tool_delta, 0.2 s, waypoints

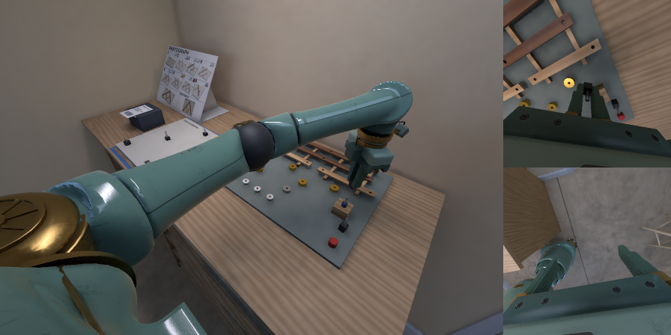R 536 212 -201, 0 100 0, 73 0 -69, 110. L 272 374 403, 1 100 0, 11 0 -99, 15. Base. Camera 1310, 0 63 77, 100 0 0

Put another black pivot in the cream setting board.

R500499500500500500500 L458483479500499494485 B500500500
